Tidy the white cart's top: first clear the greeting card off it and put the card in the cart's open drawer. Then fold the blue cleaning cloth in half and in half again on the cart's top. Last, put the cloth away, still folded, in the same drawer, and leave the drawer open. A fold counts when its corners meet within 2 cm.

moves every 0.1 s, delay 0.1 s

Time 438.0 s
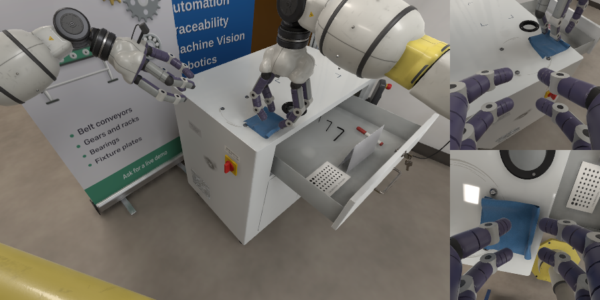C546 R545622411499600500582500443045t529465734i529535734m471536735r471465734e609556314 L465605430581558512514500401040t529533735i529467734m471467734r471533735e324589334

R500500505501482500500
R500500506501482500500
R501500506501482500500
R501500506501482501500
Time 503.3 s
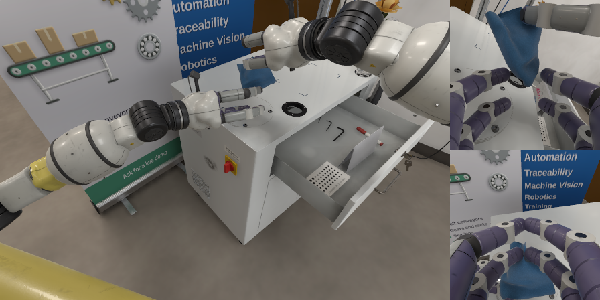C546 R523577433458542580588500547000t529490735i529510736m471511736r471485736e651565295 L521611415586514549549450429050t529538735i529462735m471462734r471538735e346634327

L501496504t500494500i500505500m500505500r500494500
L501497503t500494500i500505500m500505500r500494500
Lt500494500i500505500m500505500r500494500
L500499500t500494500i500505500m500505500r500494500
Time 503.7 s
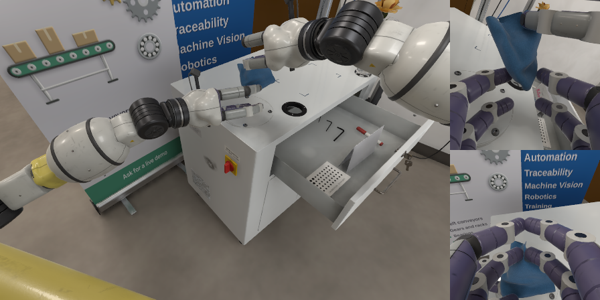C546 R523577433458542580588500547000t529490735i529510736m471511736r471485736e651565295 L521609416586514549549450429036t529530735i529468734m471468734r471531735e346633328

Lt500494500i500505500m500505500r500494500
Lt500494500i500505500m500505500r500494500
Lt500494499i500505500m500505500r500494499
Lt500494499i500505500m500505500r500494499
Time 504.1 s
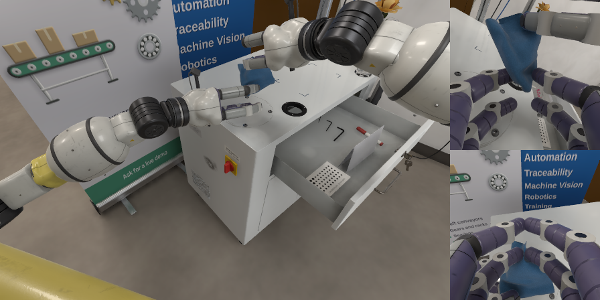C546 R523577433458542580588500547000t529490735i529510736m471511736r471485736e651565295 L521609416586514549549450429022t529522735i529474734m471474734r471523735e346633328

Lt500495500i500505500m500505500r500494500
Lt500496500i500505500m500505500r500495500
Lt500496500i500505500m500505500r500495500
Lt500496500i500505500m500505500r500495500
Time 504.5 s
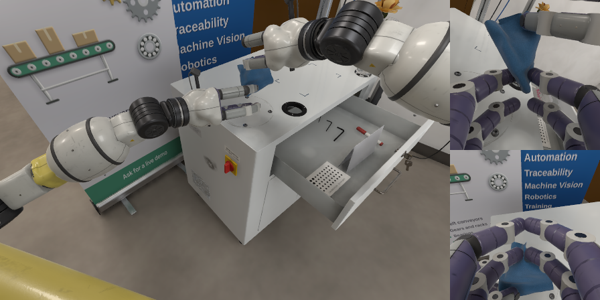C546 R523577433458542580588500547000t529490735i529510736m471511736r471485736e651565295 L521609416586514549549450429009t529515734i529480735m471480734r471516735e346633328

Lt500496500i500505500m500505500r500495500
Lt500496500i500505500m500505500r500495500
Lt500495500i500506500m500505500r500495500
Lt500494500i500507499m500505500r500494500
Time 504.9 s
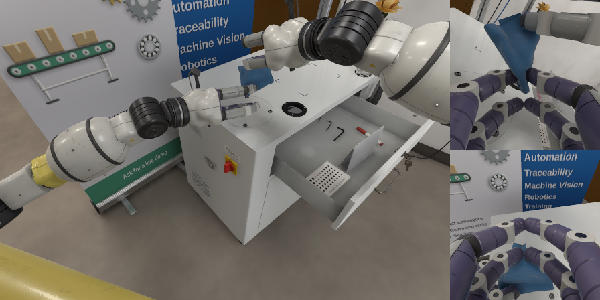C546 R523577433458542580588500547000t529490735i529510736m471511736r471485736e651565295 L521609416586514549549450429002t529512735i529484735m471486735r471511735e346633328

Lt500499499i500503498m500506499
Li500503498m500507499
Lt500496498i500505498m500504498r500496498
Lt500490497i500512496m500510495r500488495
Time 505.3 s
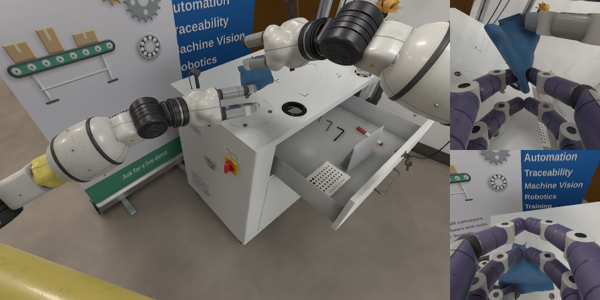C546 R523577433458542580588500547000t529490735i529510736m471511736r471485736e651565295 L521609416586514549549450429002t529512735i529485736m471488736r471509737e346633328

Lt500485495i500519493m500518492r500481491
Lt500482492i500525489m500523489r500476488
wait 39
Rm500476488
Rt500507495i500486492m500486492r500515492
Rt500490498i500507497m500506497r500497497
Rt500484499i500520499m500520499r500484499
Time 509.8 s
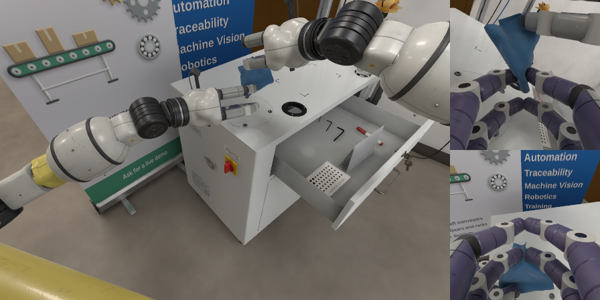C546 R523577433458542580588500547000t529489735i529510735m471512735r471485735e651565295 L521609416586514549549450429000t529510736i529484736m471488735r471508735e346633328

Rt500485500i500523500m500522500r500481500
Rt500486501i500517501r500485501
Rm500506501r500494501
Rm500501500
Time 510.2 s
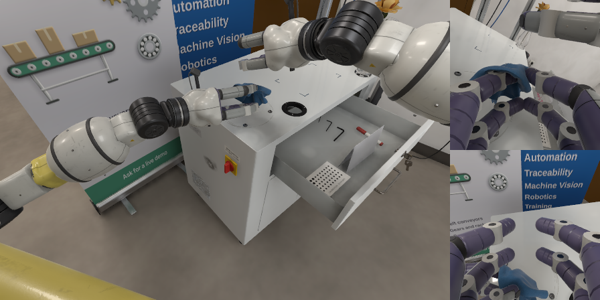C546 R523577433458542580588500547036t529470734i529532734m471533734r471467734e651565295 L521609416586514549549450429000t529510736i529484736m471488735r471508735e346633328

hold
Rr500501500
hold
hold
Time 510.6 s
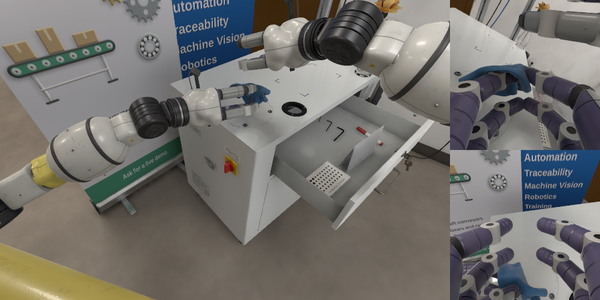C546 R523577433458542580588500547040t529467734i529533734m471533734r471467735e651565295 L521609416586514549549450429000t529510736i529484736m471488735r471508735e346633328

hold
R501498498
R503495495
R505490490
